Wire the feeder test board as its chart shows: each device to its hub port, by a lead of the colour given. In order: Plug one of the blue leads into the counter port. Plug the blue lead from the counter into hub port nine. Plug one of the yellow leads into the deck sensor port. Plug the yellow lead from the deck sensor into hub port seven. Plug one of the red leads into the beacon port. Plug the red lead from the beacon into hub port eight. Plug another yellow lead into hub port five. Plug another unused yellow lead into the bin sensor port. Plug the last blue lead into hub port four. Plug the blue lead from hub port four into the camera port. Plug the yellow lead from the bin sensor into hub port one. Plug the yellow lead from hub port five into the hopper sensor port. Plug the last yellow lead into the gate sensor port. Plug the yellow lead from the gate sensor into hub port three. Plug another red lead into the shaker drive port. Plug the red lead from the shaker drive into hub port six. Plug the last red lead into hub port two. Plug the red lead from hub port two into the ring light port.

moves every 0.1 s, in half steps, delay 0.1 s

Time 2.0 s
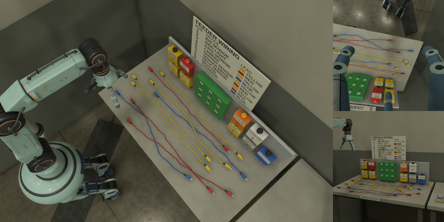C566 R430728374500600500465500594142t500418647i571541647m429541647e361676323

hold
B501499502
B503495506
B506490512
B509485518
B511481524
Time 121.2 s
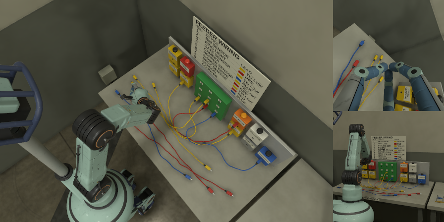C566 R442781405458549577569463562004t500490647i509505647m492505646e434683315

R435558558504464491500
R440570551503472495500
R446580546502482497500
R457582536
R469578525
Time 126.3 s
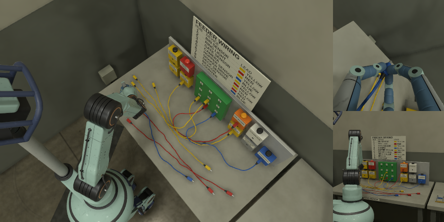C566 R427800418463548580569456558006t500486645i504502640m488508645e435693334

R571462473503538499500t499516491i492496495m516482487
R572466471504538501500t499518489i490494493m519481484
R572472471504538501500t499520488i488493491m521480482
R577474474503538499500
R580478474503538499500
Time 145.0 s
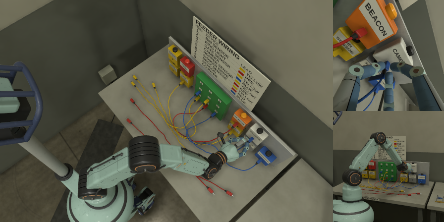C566 R575783332578530555562452438014t500484646i511506646m486509646e471699297

R412488542497470505500t500504500
R412496557497466505500t500501500i499500500m501499500
R414500565497466505500t500507497i491495495m510494496
R416504569495468504500t500503500i499499500m503498500
R418506573495468504500m503499501
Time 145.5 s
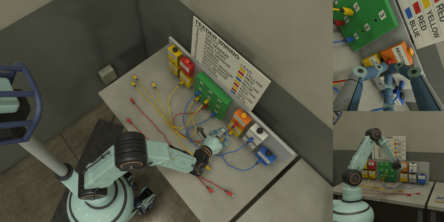C566 R551781346559534573578453458003t500490645i506504645m489506645e461691298

R420508577495470504500t500499501i503501502m501500502
R422510578495470504500t500501500i501500500
R423512581496470502500t500499500i501500500m502498500
R424512579496470502500
R425516580496470502500m501499500
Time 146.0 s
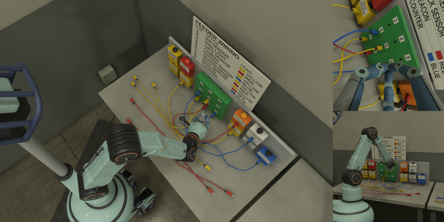C566 R529784367538539584587454483004t500490647i508504646m491505647e456689303

R432520577496472502500
R432522577496472502500t500501500
R432522577494470501500
R430524576494470501500
R432528577496472502500
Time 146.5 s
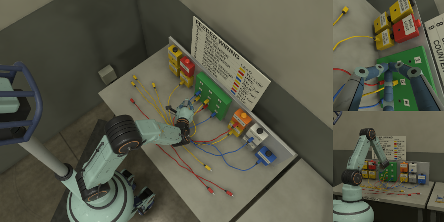C566 R509789388514543589589454508004t500490647i508504646m491505647e454691311

R434530578494472501500
R435532577494472501500
R433534576496470499500
R433538576496470499500
R433542576496470499500
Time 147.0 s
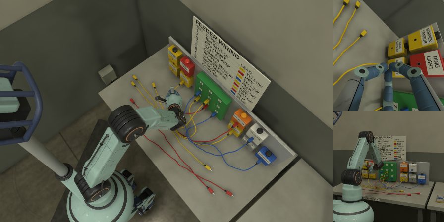C566 R490798409490548587583456534003t500490647i508504646m491505647e456697323

R435544577496474499500
R443544568497484501500
R454540556
R469534539500498500500
R482524524
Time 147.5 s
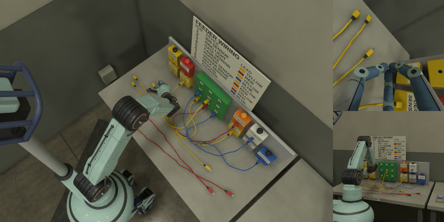C566 R475810427476550583577457548003t500490647i508504646m491505647e456707336

R493514510
R498504503
hold
hold
hold
R488504507t500494500i505503500m495503500
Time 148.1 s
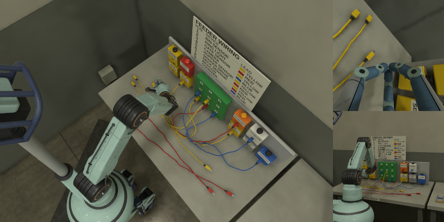C566 R473812429476550583577457548003t500490647i508504646m491505647e456709339

R475512512500498500500t500486500i512508500m488507500
R465526517500494500500t500487500
R462540521500492500500
R472552517500494500500
R483558511500496500500
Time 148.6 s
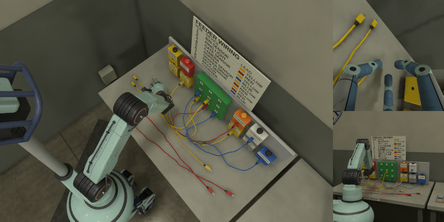C566 R466819433473550582575457551030t500476647i520512646m480511647e455713344

R494550506i501500500
R499534502t500504500i497498500m503498500
R500520500t500506498i493496497m508496497
R499510502t500504500i497498500m504498500
R497506501t500504501i497498501m503498501
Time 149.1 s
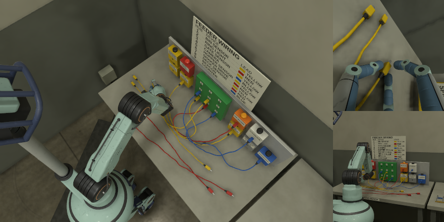C566 R464829434472550582574457552022t500481646i516510645m484509645e457721349

R498504499t500502501m501499501
Rt500504498i494496497m507496497
Rt500509496i487492493m513491493
Rt500514493i482490489m518488489
Ri488493493m515489491
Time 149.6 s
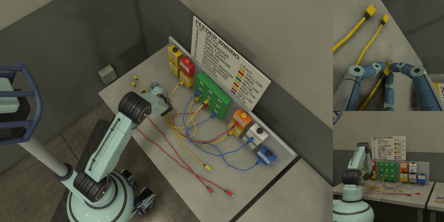C566 R464829434472550582574457552009t500485645i507504642m489509645e457722349

R500498500m514488491
R500496500t500515492i489493493m518485487
R500488500i489493492m518484486
R499474502
R499460502i490494493
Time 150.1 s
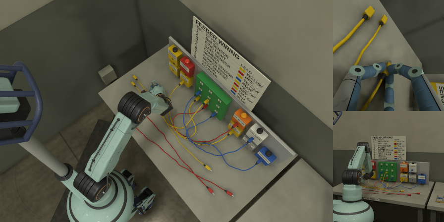C566 R464828434472550582574457552006t500486645i505503641m489509645e457721349

R500452500
R502454501500498500500
R501464503t500516491m517484486
R501476503
hold
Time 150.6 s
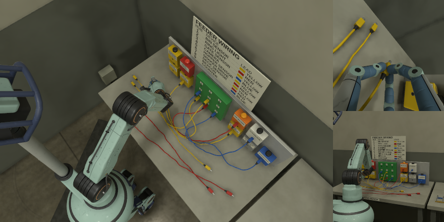C566 R464817435472550582574457552006t500486645i505503641m489509645e454713345

Rm517483486
R500500500
hold
Rm516482486
hold
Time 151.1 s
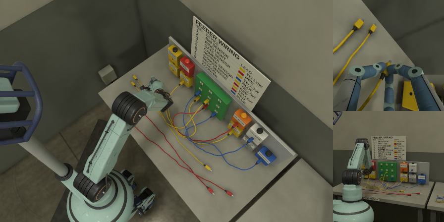C566 R464816435471550582573457552006t500486645i504502641m489508645e453712344

hold
R498500499
hold
hold
Ri492495494m516482486
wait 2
R502492497
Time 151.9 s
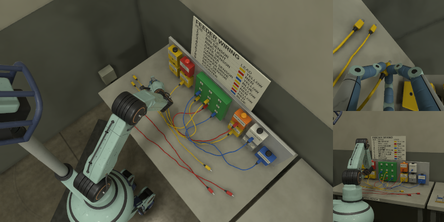C566 R464816435471550582573457552006t500486645i504502641m488507645e453712344

R504478493
R508466484500508500500
R512458472502520501500
R517454461503528499500t500517491i493495495m516481486
R521450454503532499500
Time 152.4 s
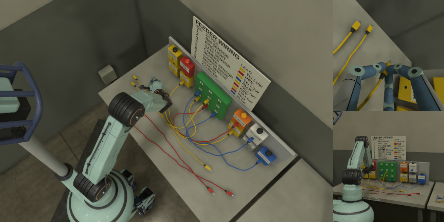C566 R466809431477549584577457547006t500486645i504502641m488507645e451706340

R523448451504536501500
R526452450503536499500t499519489i492495494m518480484
R531452449503536499500t499521487i490493492m521479481
R534452448502536501500t499524485i487492490m524478478
R540454447503538499500t499525484i486491489m525477477
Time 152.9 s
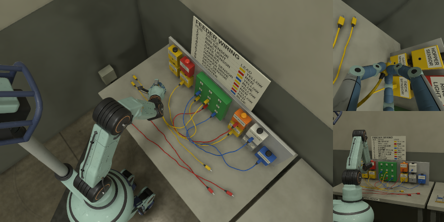C566 R473796418505547588588455519005t500486645i504502640m488507645e443692327

R543458447503538499500i487491489
R546462449503536499500t499524484
R548464453504536498500
R552470458504536498500
R556474463501538498500t499523485i488492490m525476476
